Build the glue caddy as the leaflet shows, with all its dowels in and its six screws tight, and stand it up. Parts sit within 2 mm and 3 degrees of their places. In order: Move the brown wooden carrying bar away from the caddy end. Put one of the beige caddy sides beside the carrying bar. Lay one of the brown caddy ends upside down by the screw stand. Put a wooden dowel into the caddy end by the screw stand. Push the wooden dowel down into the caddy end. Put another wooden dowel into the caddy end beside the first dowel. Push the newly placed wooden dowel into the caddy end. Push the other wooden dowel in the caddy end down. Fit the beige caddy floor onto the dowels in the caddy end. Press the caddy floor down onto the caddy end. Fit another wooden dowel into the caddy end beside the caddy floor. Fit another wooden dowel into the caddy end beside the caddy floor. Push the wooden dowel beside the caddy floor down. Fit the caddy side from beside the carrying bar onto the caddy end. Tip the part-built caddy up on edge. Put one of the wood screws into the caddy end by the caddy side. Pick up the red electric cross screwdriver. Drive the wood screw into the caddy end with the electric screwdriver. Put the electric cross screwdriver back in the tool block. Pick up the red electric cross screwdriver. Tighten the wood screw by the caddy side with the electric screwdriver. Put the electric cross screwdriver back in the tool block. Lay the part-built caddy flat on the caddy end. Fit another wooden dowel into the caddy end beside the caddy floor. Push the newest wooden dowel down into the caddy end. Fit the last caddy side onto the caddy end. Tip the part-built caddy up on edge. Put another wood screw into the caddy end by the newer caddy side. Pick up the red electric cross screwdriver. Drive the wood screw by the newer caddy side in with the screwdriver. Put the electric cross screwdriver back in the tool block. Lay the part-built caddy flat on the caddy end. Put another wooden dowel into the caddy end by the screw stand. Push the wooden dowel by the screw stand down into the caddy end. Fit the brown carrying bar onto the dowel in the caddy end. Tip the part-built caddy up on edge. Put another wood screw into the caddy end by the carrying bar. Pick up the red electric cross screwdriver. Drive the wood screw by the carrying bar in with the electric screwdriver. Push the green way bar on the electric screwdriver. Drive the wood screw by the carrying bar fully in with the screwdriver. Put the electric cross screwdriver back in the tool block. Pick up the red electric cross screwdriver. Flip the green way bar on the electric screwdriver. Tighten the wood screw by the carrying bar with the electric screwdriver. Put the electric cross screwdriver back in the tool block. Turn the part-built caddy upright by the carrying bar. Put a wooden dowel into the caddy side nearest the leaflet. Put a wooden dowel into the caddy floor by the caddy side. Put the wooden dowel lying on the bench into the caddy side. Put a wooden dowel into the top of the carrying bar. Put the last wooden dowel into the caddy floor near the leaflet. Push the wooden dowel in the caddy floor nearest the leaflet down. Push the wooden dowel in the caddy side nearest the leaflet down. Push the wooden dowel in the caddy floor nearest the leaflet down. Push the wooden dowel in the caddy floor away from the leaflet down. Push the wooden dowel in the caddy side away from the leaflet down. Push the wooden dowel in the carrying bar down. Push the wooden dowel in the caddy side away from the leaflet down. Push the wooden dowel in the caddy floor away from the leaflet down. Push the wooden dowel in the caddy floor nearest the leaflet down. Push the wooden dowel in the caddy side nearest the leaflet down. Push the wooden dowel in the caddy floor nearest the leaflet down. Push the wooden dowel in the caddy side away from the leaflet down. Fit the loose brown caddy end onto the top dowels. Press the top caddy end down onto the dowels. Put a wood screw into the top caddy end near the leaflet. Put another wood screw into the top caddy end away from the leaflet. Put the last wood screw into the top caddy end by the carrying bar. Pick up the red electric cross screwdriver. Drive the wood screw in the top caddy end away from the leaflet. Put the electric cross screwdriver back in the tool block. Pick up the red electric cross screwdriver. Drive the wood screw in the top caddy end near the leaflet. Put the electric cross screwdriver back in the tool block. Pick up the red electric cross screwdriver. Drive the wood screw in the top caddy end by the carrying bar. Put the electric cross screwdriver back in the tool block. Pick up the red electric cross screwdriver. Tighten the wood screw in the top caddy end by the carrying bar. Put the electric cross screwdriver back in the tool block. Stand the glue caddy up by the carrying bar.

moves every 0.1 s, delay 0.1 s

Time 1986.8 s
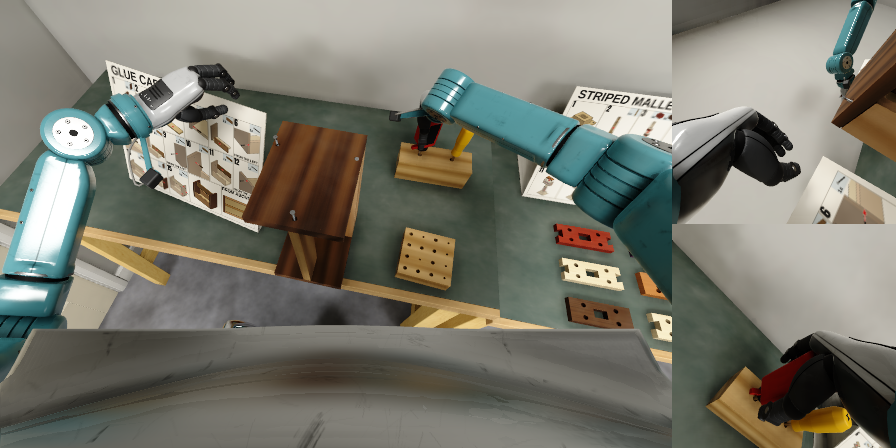C563 R556628382508599506518493598071t515504624i521590625m505590625e589565297 L454586358542565563438572468021t515471624i521436626m504435625e404593255 E500562

R503493500498494502500t500499500
R503491500498492502500t500498500i500502500m500502500
R504490500498490502500e512489499
R504490500498490502500i500502500m500502500
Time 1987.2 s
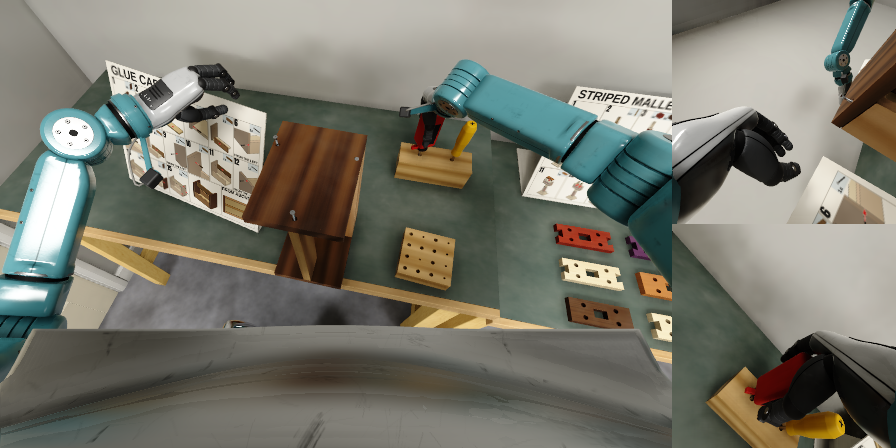C564 R557624382505600504507496600074t515502624i521592625m505591625e593562297 L454586358542565563438572468021t515471624i521436626m504435625e404593255 E500562

R504490501498490503500
R503490501498491503500t500499500
R503491501498492502500
R502493500498494501500
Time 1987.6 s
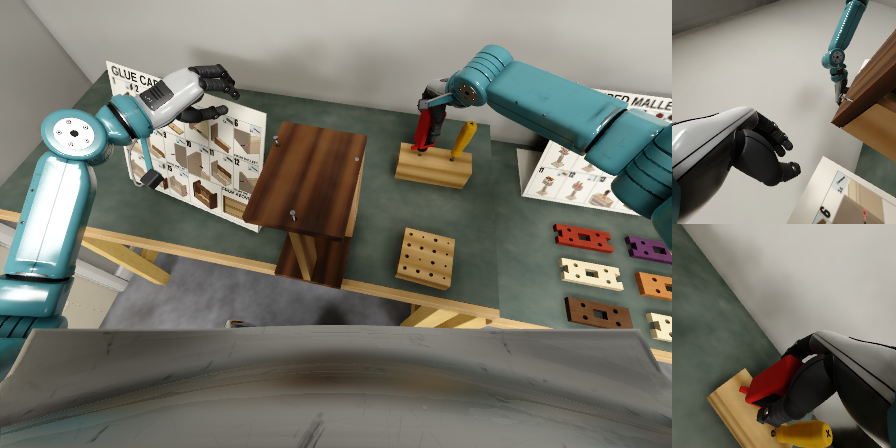C563 R558621382502600502495498600076t515501624i521593625m505592625e596560296 L454587358542565563438572468021t515471624i521436626m504435625e404593255 E500562

R502495500499496501500
R502497500499497501500
hold
R500499500
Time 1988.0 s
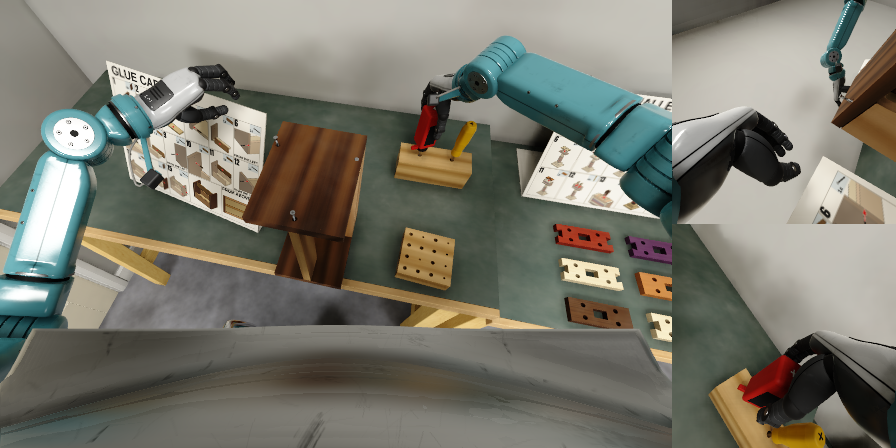C563 R559619382500600500489500599076t515501624i521593625m505592625e597558296 L454587358542565563438572468021t515471624i521436626m504435625e404593255 E500562

hold
hold
R500502500500498500500
R500504500500495500500t500502500i500497500m500497500
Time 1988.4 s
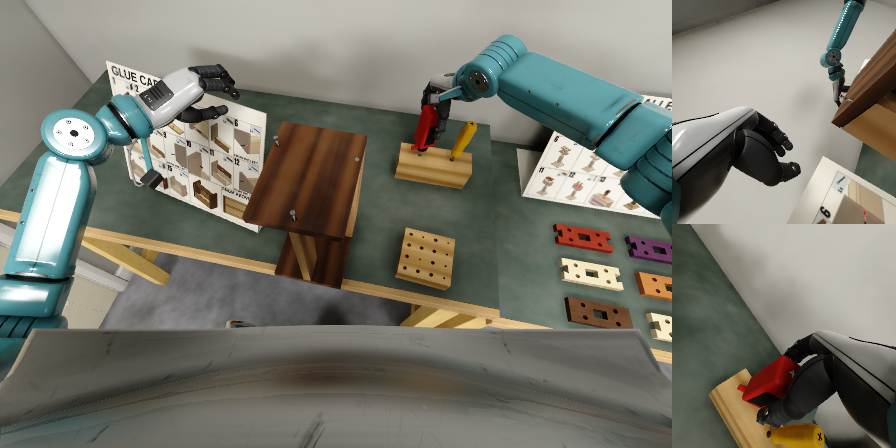C563 R559619382500600500488500599076t515501624i521593625m505592625e597558296 L454587358542565563438572468021t515471624i521436626m504435625e404593255 E500562

R501506499500493500500i500498500m500499500
R501507499500491500500t501507500i500496500m500498500
R501509499500490500500t500504500i500496500m500496500
R499509499500491500500t500504500i500495500m500495500
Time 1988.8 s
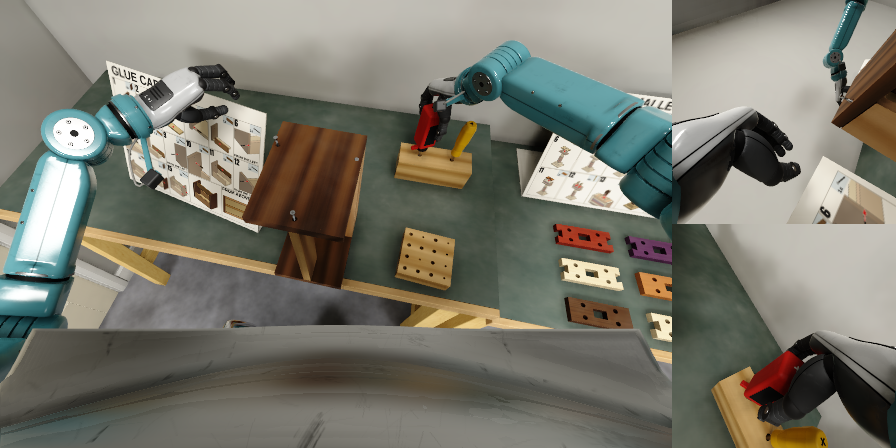C563 R559622382500600500475500597068t515506624i521588625m505590625e597559296 L454587358542565563438572468021t515471624i521436626m504435625e404593255 E500562

R499509499500495500500t500504500i500495500m500495500
R500508500t500504500i500495500m500495500
R500507501t500504500i500496500m500495500
R499505501t500504500i500497500m500496500
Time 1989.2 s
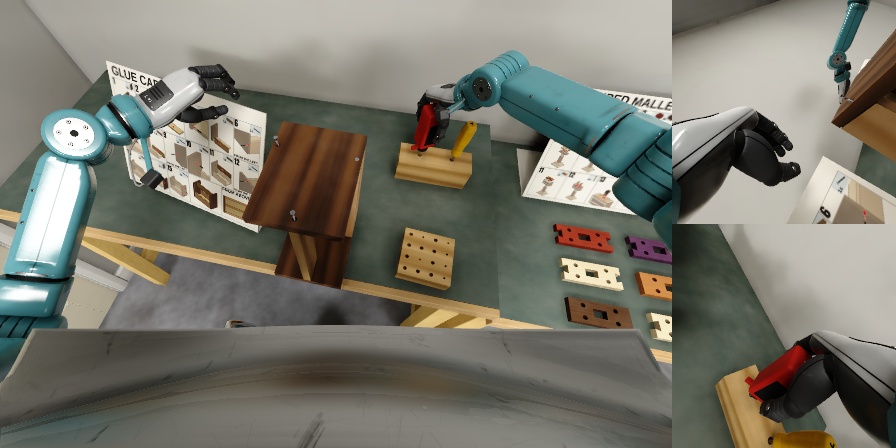C563 R559626382500600500471500596058t515510624i521582625m505583625e596560296 L454587358542565563438572468021t515471624i521436626m504435625e404593255 E500562

R499504500t500502500m500499500
R499503500t500506500i500495500m500498500
Rt500499500i500499500m499500500
Rt500503500i500498500m500498500
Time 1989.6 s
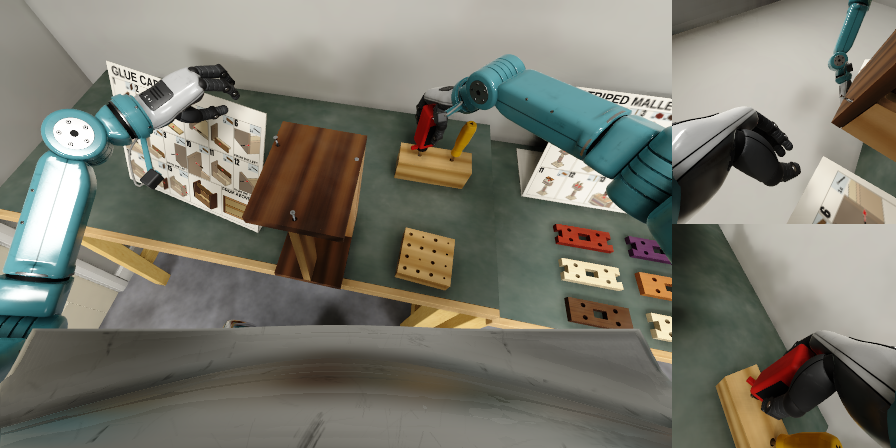C562 R554628380500600500472500596051t515514624i521579625m505581625e591562294 L449588357543565563438572468021t515471624i521436626m504435625e399594255 E500562

Rt500499500i500502500m500499500
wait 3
Ri500497500m500497500
Ri500495500m500495500
Ri500495500m500495500
Ri500495500m500495500
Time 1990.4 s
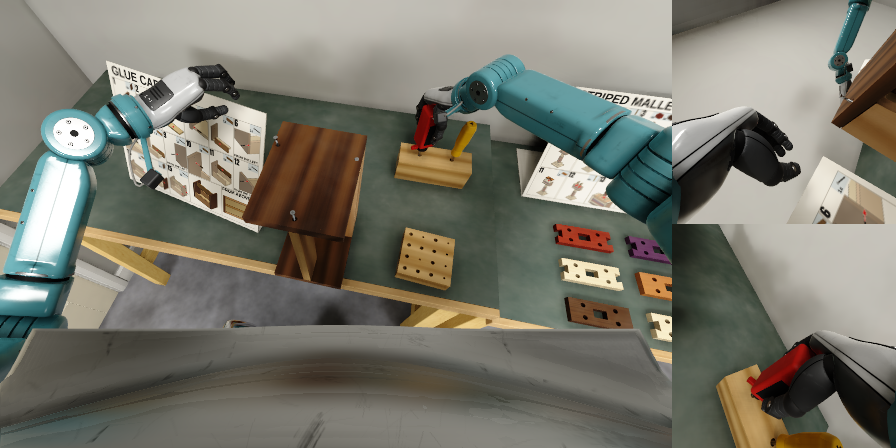C562 R554628380500600500472500596048t515513624i521577625m504576625e591562294 L449588357543565563438572468021t515471624i521436626m504435625e399594255 E500562

Ri500495500m500495500
Ri500495500m500495500
Ri500495500m500495500
R500500500t500503500i500499500m500499500
Rt500508499i500497499m500499499
Rt501511499i500495499m500498499
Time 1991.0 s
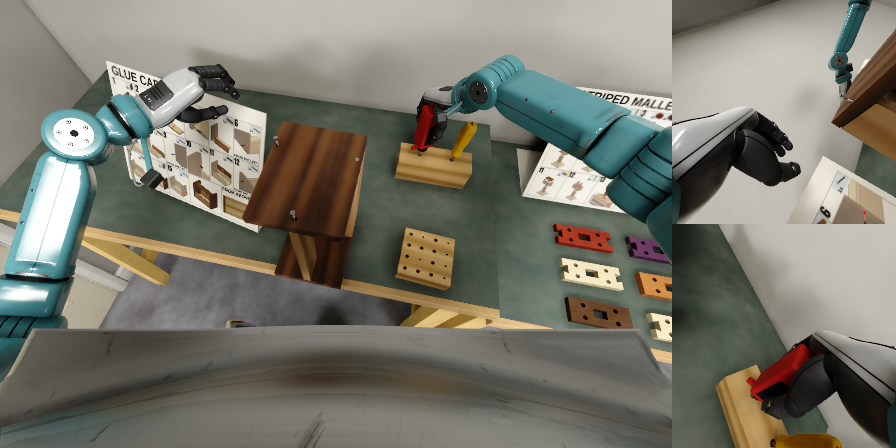C563 R558627382500600500471500596042t515514624i521572626m504571626e596561296 L454587358542565563438572468021t515471624i521436626m504435625e404593255 E500562

Rt500509499i500493498m500496498
Rt500509499i500491498m500493498
hold
Rm500494499
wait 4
R500502500
R500503500
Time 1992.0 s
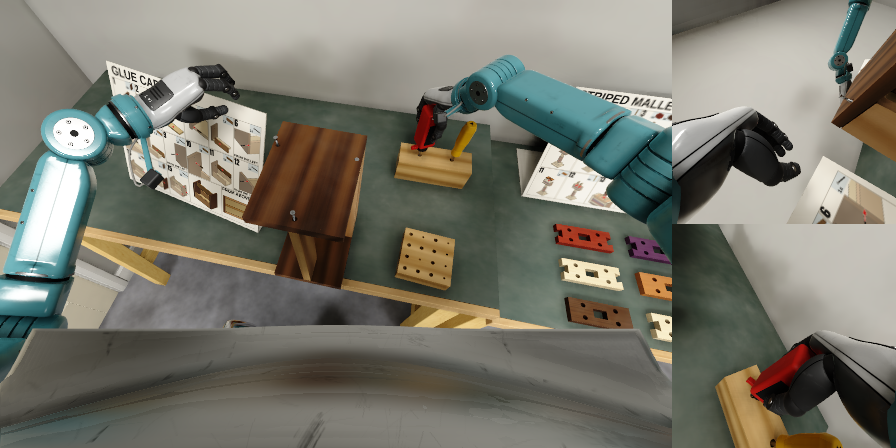C564 R558627382500600500471500596037t515518624i522570625m504570625e596561296 L454587358542565563438572468021t515471624i521436626m504435625e404593255 E500562

R500505499
R501506499
R501508499
R500509499
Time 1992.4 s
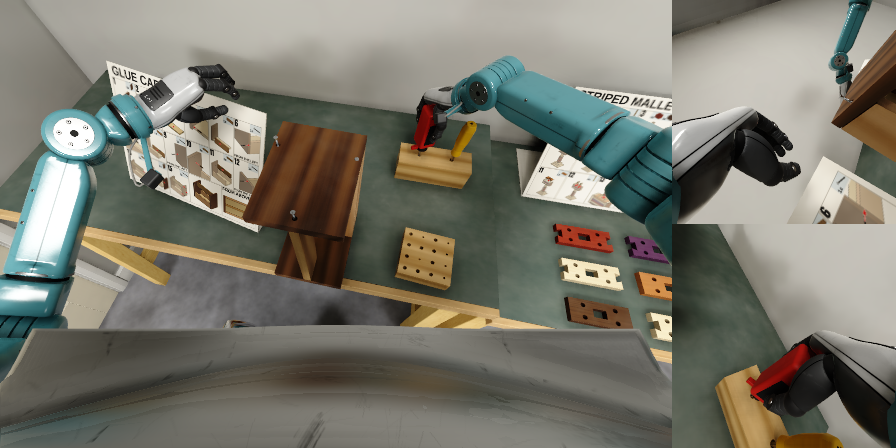C562 R554628381500600501472499596037t515518624i522570625m504570625e590563294 L449588357543565563438572468021t515471624i521436626m504435625e399594255 E500562

R501510499
R501510499
hold
hold
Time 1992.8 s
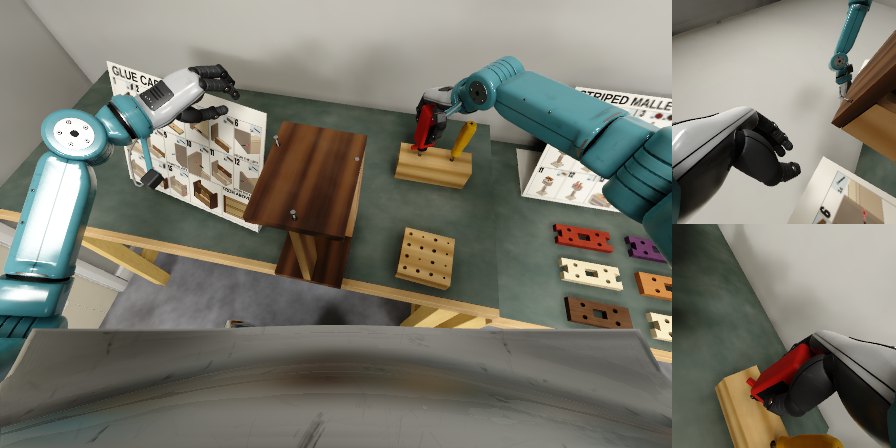C562 R554628381500600500472500596037t515517624i522570625m504570625e590563295 L449588357543565563438572468021t515471624i521436626m504435625e399594255 E500562

R501510498
hold
hold
hold
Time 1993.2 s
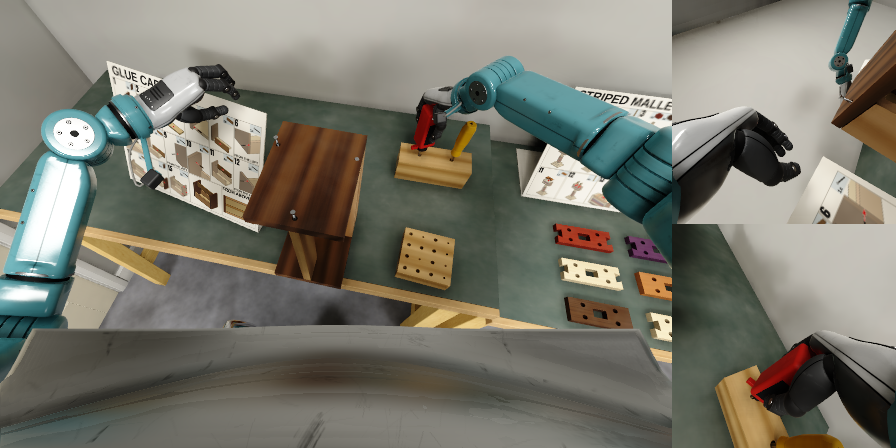C562 R554628381500600500472500596037t515517624i522570625m504570625e590563294 L449588357543565563438572468021t515471624i521436626m504435625e399594255 E500562

hold
hold
hold
hold
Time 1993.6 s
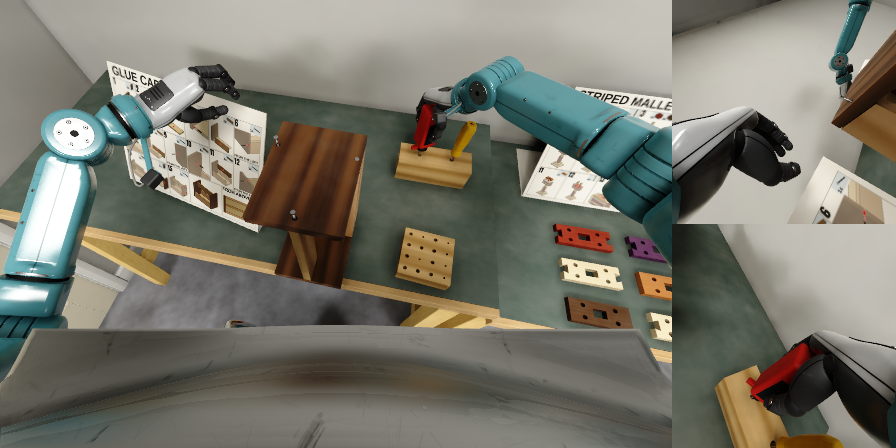C562 R554628381500600501472499596037t515517624i522570625m504570625e590563294 L449588357543565563438572468021t515471624i521436626m504435625e399594255 E500562

Rt502509499i499492499
hold
hold
hold
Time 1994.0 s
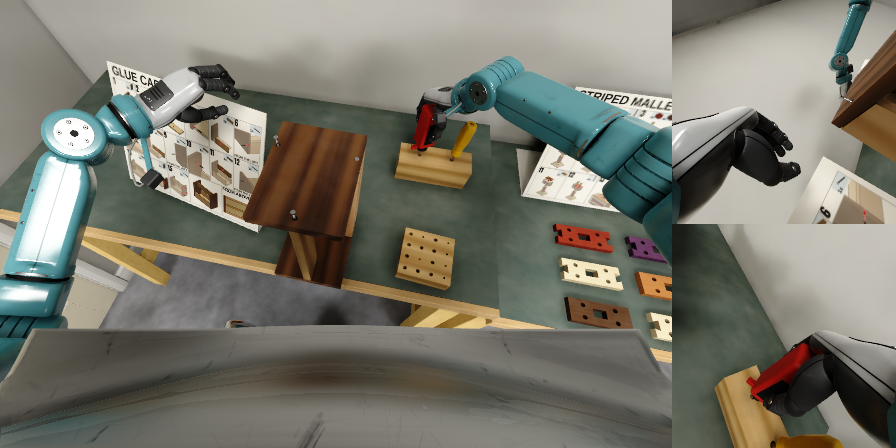C562 R554628381500600501472499596037t515517624i521570625m504570625e590563294 L449588357543565563438572468021t515471624i521436626m504435625e399594255 E500562

R500507498t502518497i500487497m500492498
R500505497t503530492i499479493m500488496
R500504498t503535490i499476492m500486495
Rt503536489i499474491m501485495
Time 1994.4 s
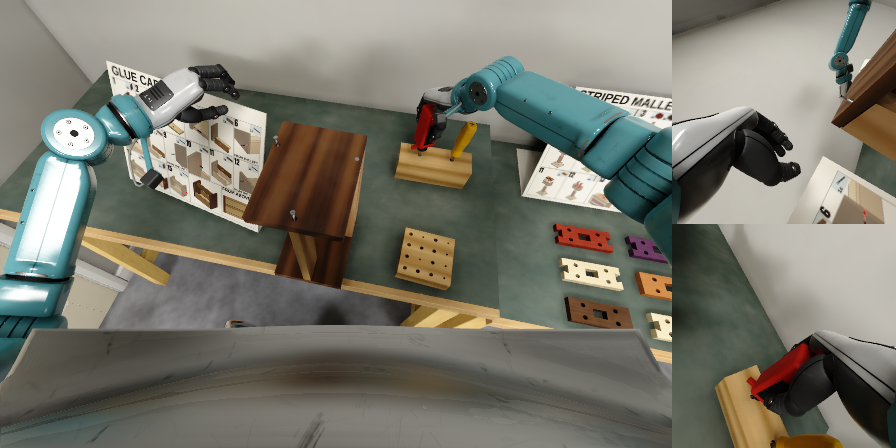C562 R554628381500600501472500596035t515519624i520570625m504570625e590563294 L449588357543565563438572468021t515471624i521436626m504435625e399594255 E500562

Rt503535489
hold
hold
hold
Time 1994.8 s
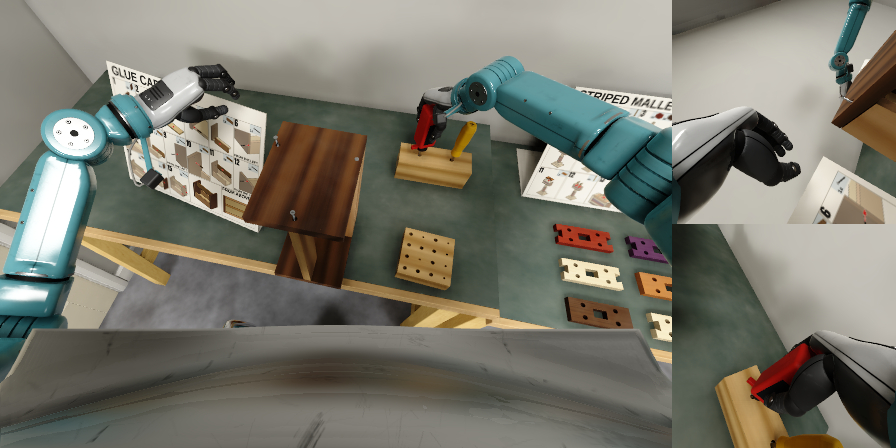C562 R554628381500600501472499596035t515519624i520569625m504570625e590563294 L449588357543565563438572468021t515471624i521436626m504435625e399594255 E500562

R500500498
R500494498
R500486499
R500478500
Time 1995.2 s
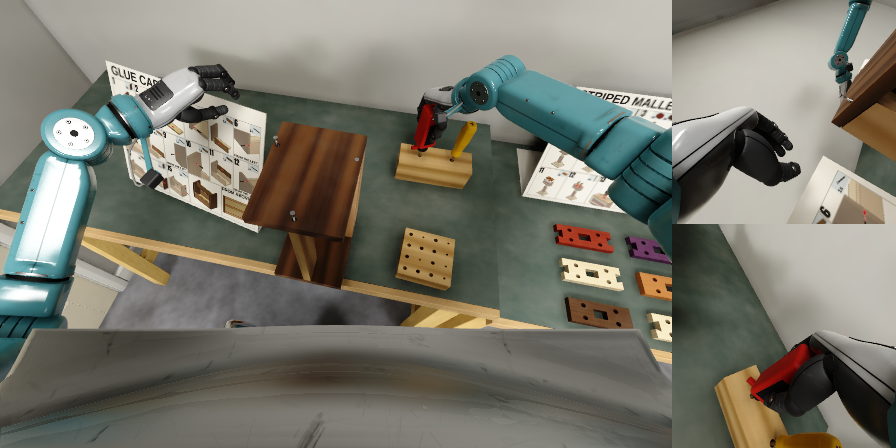C564 R558625382500600500471500596035t515519624i520570625m504570626e596560295 L454587358542565563438572467021t515471624i521436626m504435625e404593255 E500562

R500476499
R500475499e508486501
R500476500
R501476500
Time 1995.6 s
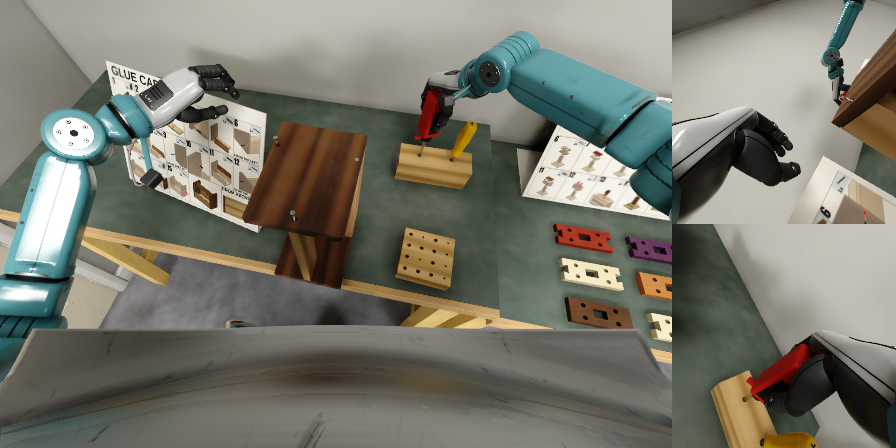C564 R558616382500600500471500596035t516519624i520569625m504569626e599557296 L454587358542565563438572468021t515471624i521436626m504435625e404593255 E500562

R500477500
R500477500
R500480500
R500484500
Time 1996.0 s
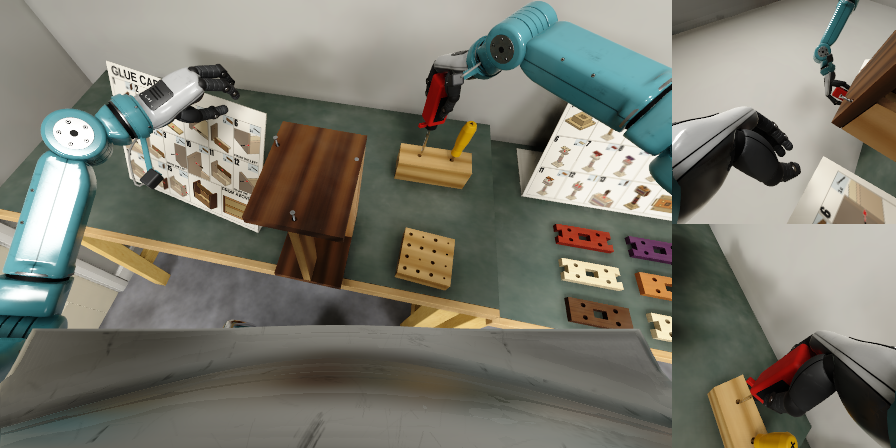C564 R558606382500600500471500596035t516519624i520569625m504569626e601552296 L454587358542565563438572468021t515471624i521436626m504435625e404593255 E500562

R499490500
R499493500
hold
R500498500
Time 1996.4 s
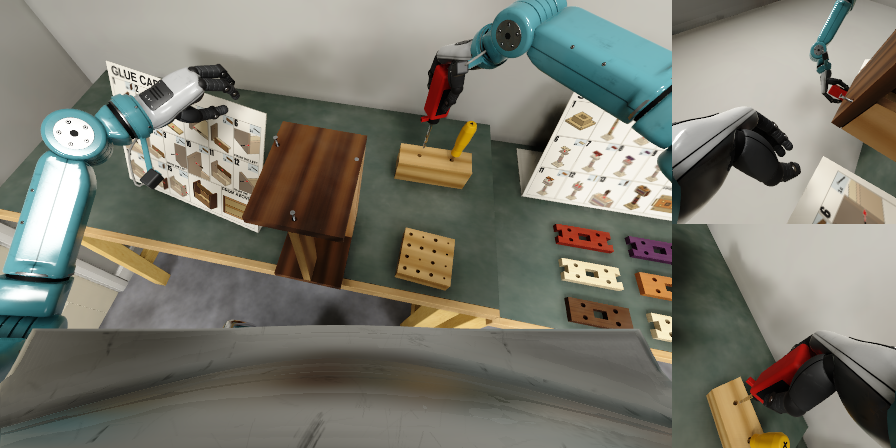C564 R558603382500600500471500596035t516519624i520569625m504569626e602551296 L454587358542565563438572468021t515471624i521436626m504435625e404593255 E500562

hold
hold
R500492499500499500500
R500483497500497500500
R500473496500496500500
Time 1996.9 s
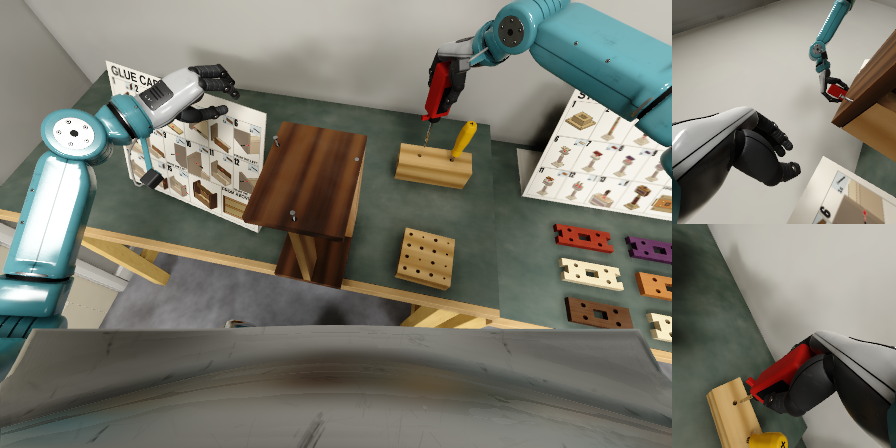C564 R558600381500600500469500595035t516519624i520569625m504569626e602549296 L454587358542565563438572468021t515471624i521436626m504435625e404593255 E500562

R500466494500495500500t502535489i500475491m500485494
R499462494500494500500e508482499
R498462493500494500500e506482500
R497463493500495500500e504484500
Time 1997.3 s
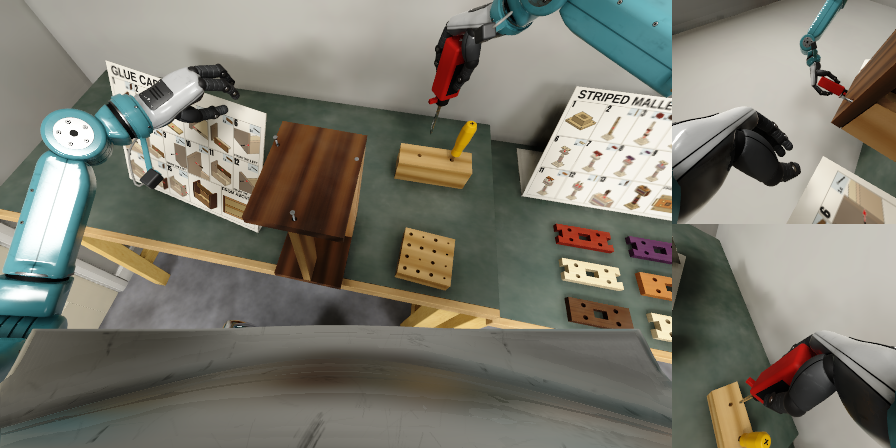C564 R558587379501600500462500593035t515519624i522569625m504569626e605545296 L454587358542565563438572468021t515471624i521436626m504435625e404593255 E500562

R497464494500494500500e502484501
R497465494499494500500
R498465495499495501500
R495467494500495501500
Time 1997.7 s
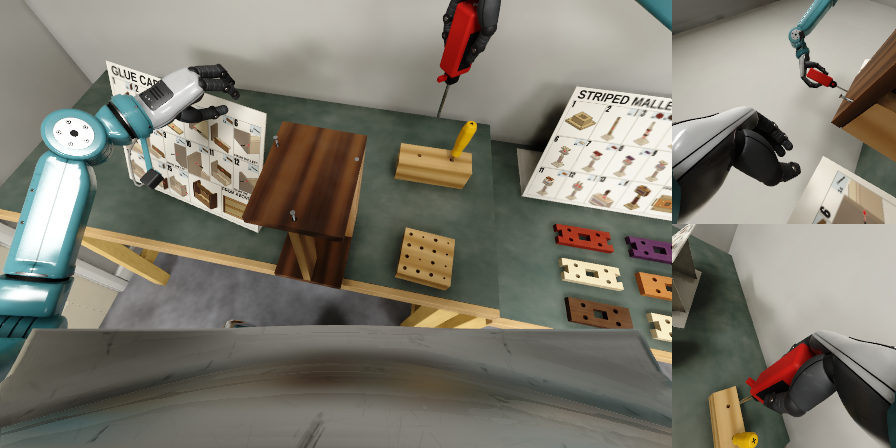C564 R557572377500600500455500589035t515519624i522569625m504569626e606538296 L454587358542565563438572468021t515471624i521436626m504435625e404593255 E500562

R492470493500494500500
R486474491500494500500
R481479489500494500500
R476484488500493500500
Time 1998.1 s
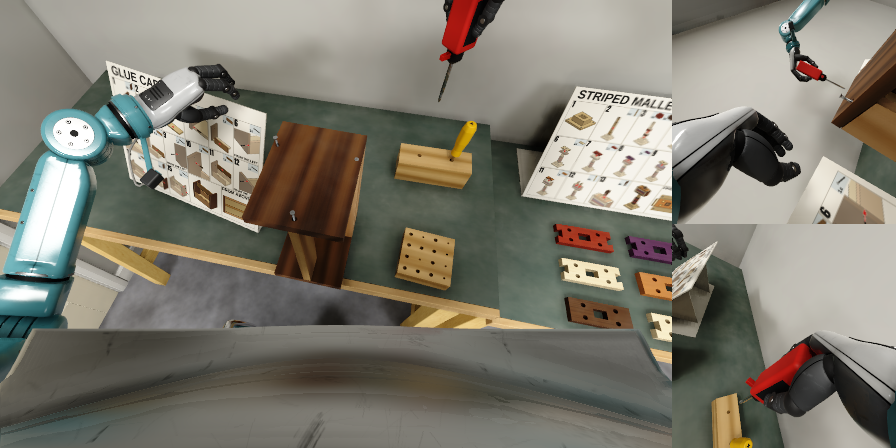C564 R552560373500600500447500585035t515519624i522569625m504569626e605533297 L454587358542565563438572468021t515471624i521436626m504435625e404593255 E500562

R472486487500493500500
R470488486499493500500
R469489485499493500500e491492505
R470490485500494500500
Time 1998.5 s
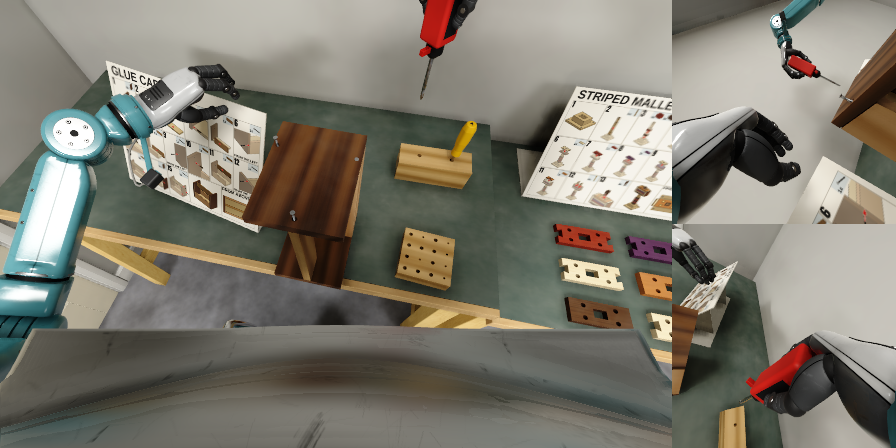C564 R541554367500600500439500579035t515519624i522569625m504569626e602531299 L454587358542565563438572467021t515471624i521436626m504435625e404593255 E500562

R469490485500494500500
R469490486500493500500
R468490486500493500500
R467491486500493500500
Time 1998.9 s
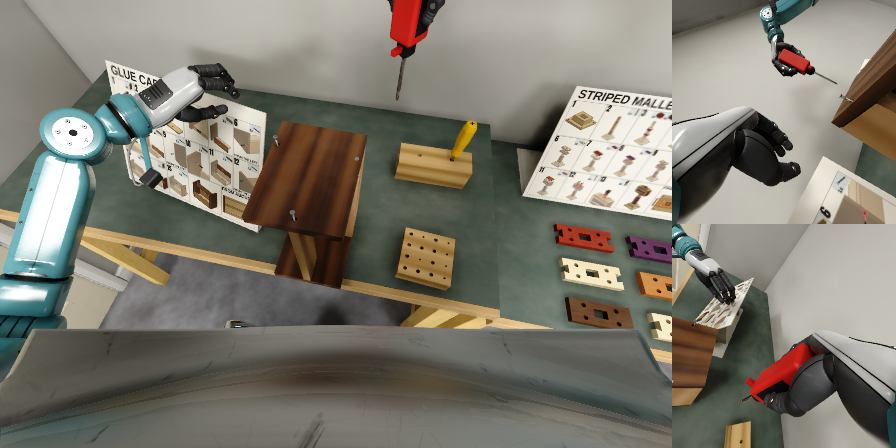C564 R527550361500600500431500573035t515519624i522569625m504569626e597528302 L454586358542565563438572468021t515471624i521436626m504435625e404593255 E500562

R466493485500493501500
R467493485500494501500
R469492486500494500500
R470490486500493500500
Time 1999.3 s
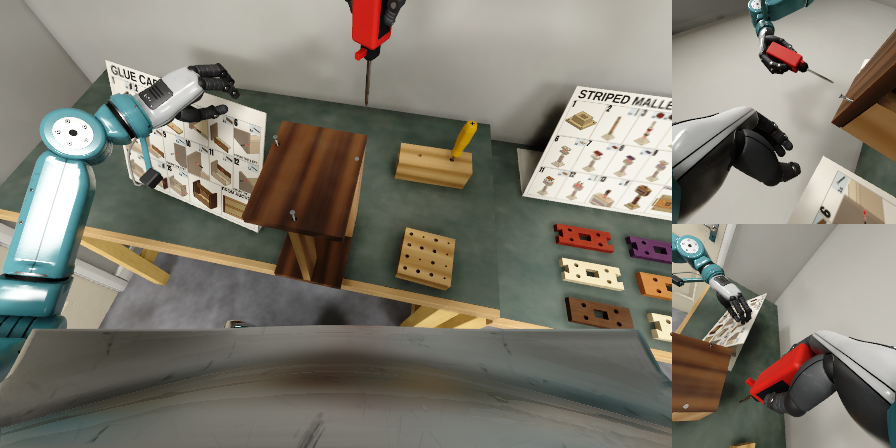C564 R511547354500600500424500565035t515519624i522569625m504569626e588526305 L454586358542565563438572467021t515471624i521436626m504435625e404593255 E500562

R469490486500493500500e480491505
R469491486500493500500e479490505
R469493486500493500500e480493504
R468498487500494500500e478497504
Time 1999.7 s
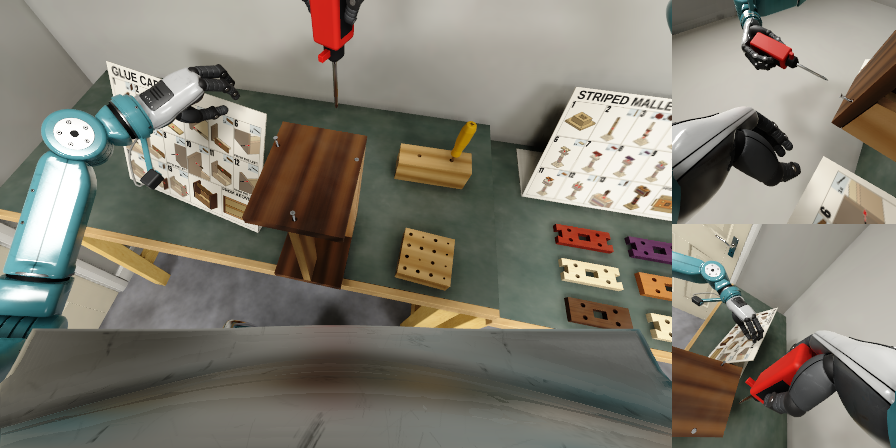C563 R500544349500600500418500557035t515519624i522569625m504569626e581523307 L454587358542565563438572467021t515471624i521436626m504435625e404593255 E500562

R467500487500494501500e477498504
R467505486500494501500
R469508487500494500500
R473507490500495500500
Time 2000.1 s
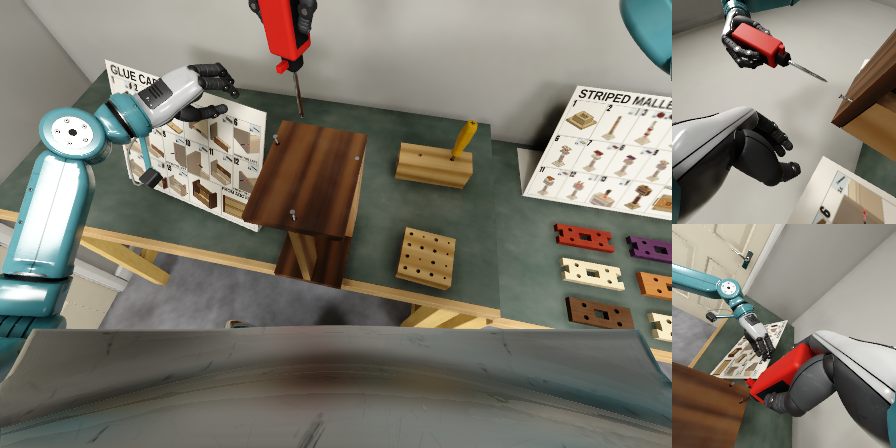C563 R484545343500600500413500549035t515519624i522569625m504569626e569522309 L454586358542565563438572468021t515471624i521436626m504435625e404593256 E500562

R478506493500496500500
R485504495
R490503496500498500500
R495501498
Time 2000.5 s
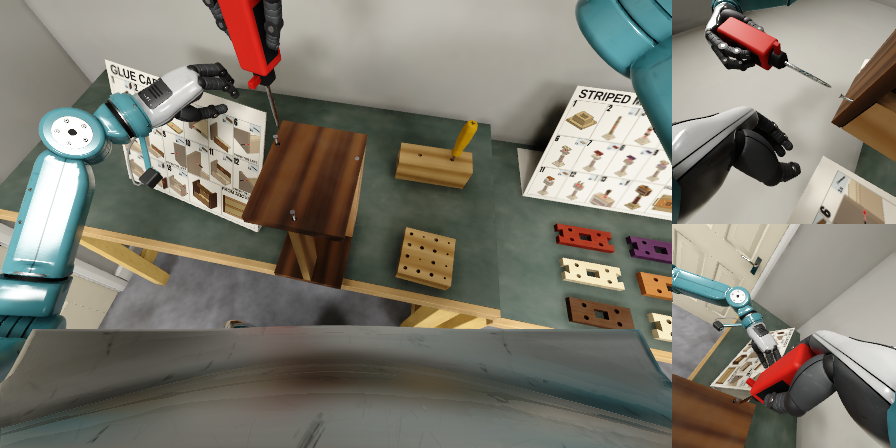C564 R477548340500600500411500545035t515519624i522569625m504569626e563523309 L454586358542565563438572468021t515471624i521436626m504435625e404593255 E500562

hold
hold
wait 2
R500501500
R499503501
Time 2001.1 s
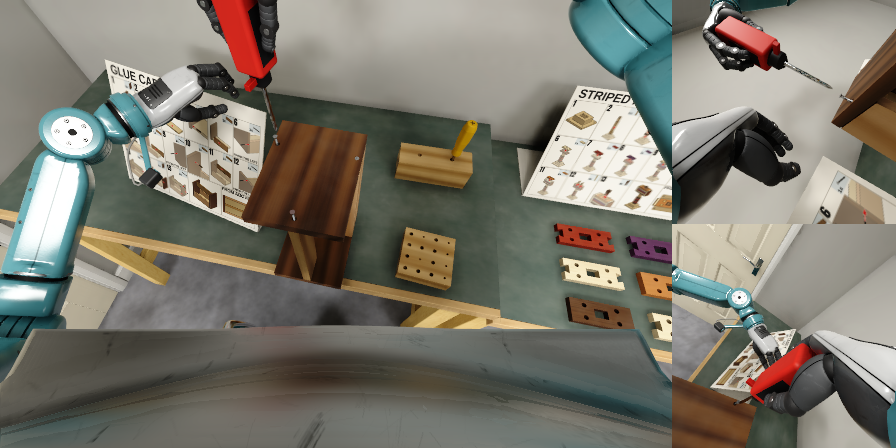C564 R476548340500600500410500544035t515519624i522569625m504569626e563523309 L454586358542565563438572468021t515471624i521436626m504435625e404593255 E500562

R499504501
R498504501
R498503500
R499502500
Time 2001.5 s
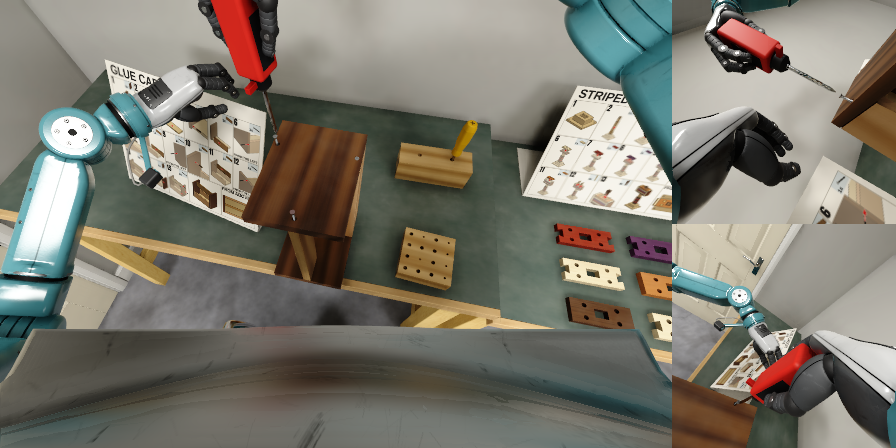C564 R476550340500600500410500544035t515519624i522569625m504569626e562524309 L454586358542565563438572468021t515471624i521436626m504435625e404593255 E500562

R500501500
R500501500
hold
hold
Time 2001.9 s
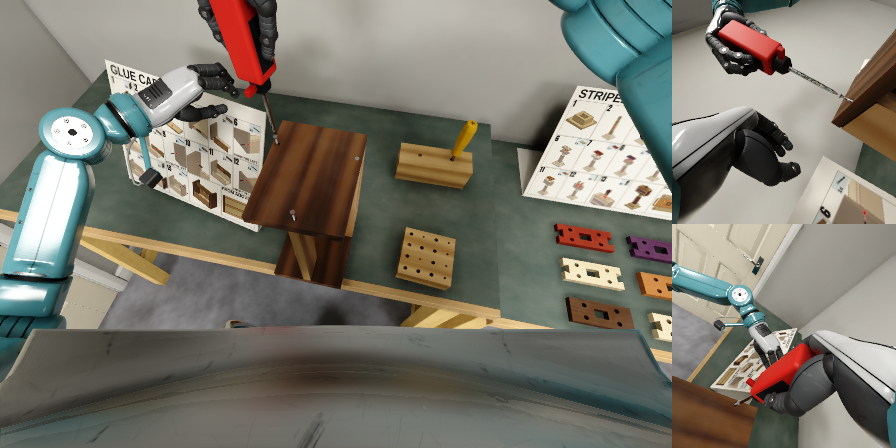C564 R475551340500600500410500544035t515519624i522569625m504569626e562525309 L454586358542565563438572468021t515471624i521436626m504435625e404593255 E500562

hold
hold
Rt504535489i498475491
hold
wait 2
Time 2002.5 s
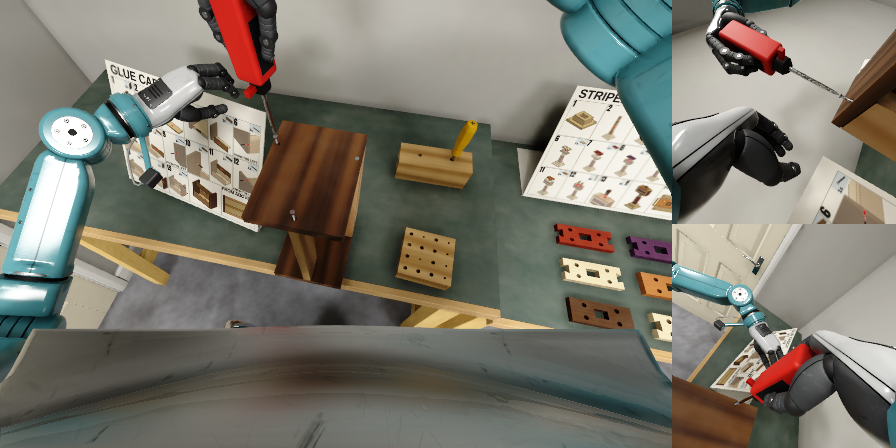C564 R475551340500600500410500544035t516519624i521569625m504569625e562525309 L454586358542565563438572468021t515471624i521436626m504435625e404593255 E500562

hold
hold
hold
hold
R500498500
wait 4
R500500500t504545482i499469487m501481491
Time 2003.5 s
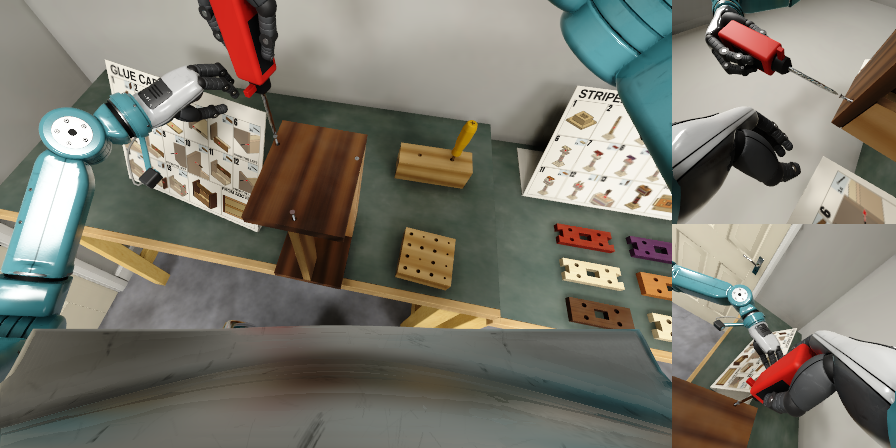C564 R475551341500600500410500544035t516519624i521569625m504569625e562525309 L454586358542565563438572468021t515471624i521436626m504435625e404593255 E500562

R500502500t504547481i499467486m501480491
Rt504547480
R500501499
R500501499
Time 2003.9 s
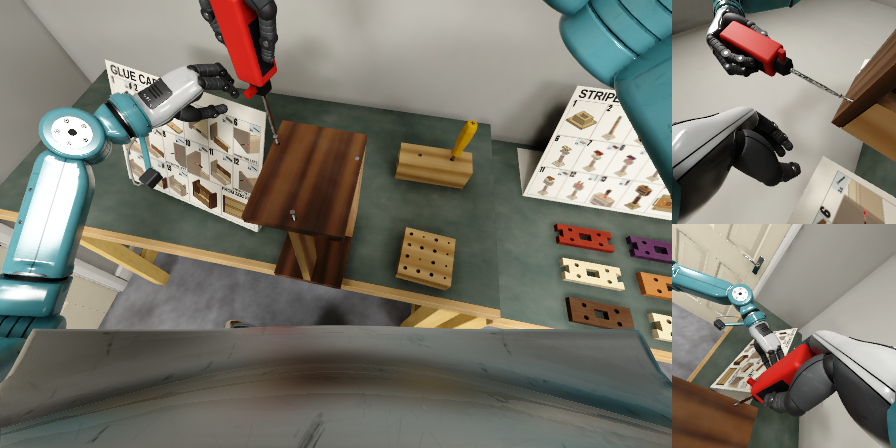C564 R475552340500600500410500544035t516519624i519569625m504569625e562525309 L454586358542565563438572468021t515471624i521436626m504435625e404593255 E500562

R500502500
hold
hold
R500502500
hold
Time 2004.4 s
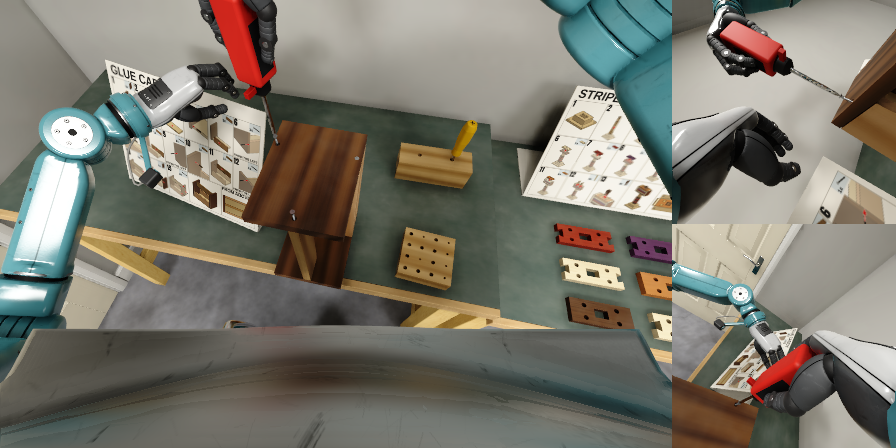C563 R475552340500600500410500544035t516519624i519569625m504569625e562526310 L454586358542565563438572468021t515471624i521436626m504435625e404593256 E500562

hold
hold
hold
hold
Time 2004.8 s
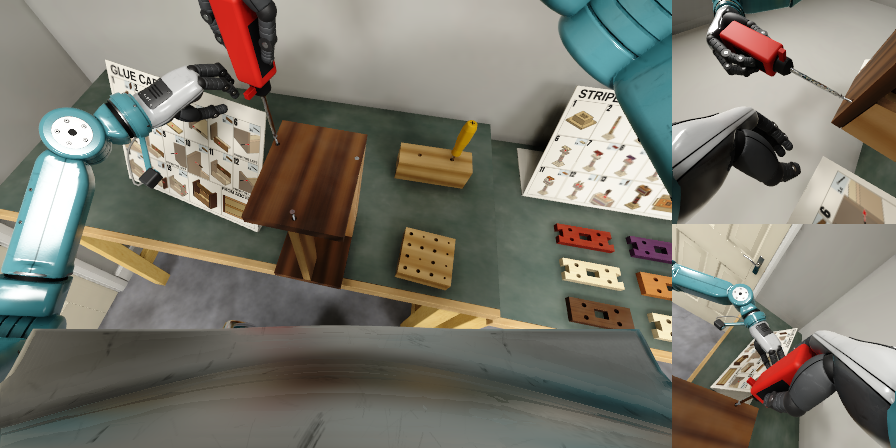C563 R475552340500600500410500544035t516519624i519569625m504569625e562526310 L454586358542565563438572468021t515471624i521436626m504435625e404593256 E500562

hold
hold
hold
Rt503547480
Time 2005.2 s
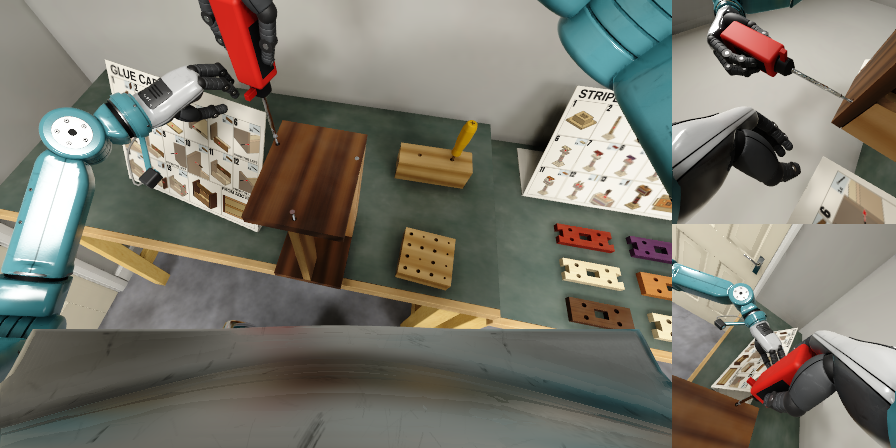C563 R475552340500600500410500544035t516519624i519569625m504569625e562526310 L454586358542565563438572468021t515471624i521436626m504435625e404593256 E500562

hold
R500501500
R500502500
hold
